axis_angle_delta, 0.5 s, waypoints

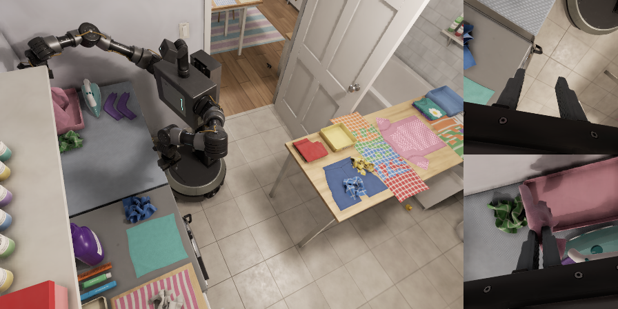R 640 -453 1155, 20 -7 -98, -33 -94 0, 7. L 407 317 1002, 0 0 -100, -100 4 0, 44. Base. Camera 761 973 2238, -45 -34 -83, -71 70 9

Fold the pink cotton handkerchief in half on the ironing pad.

right position: -5.5 4.5 1.4; rotation: -0.76 -0.62 -0.21 0.2; gripper: 0.6
left position: 0.0 0.0 0.0; rotation: -1.00 0.05 0.06 0.2
base: 0.0 0.0 0.0
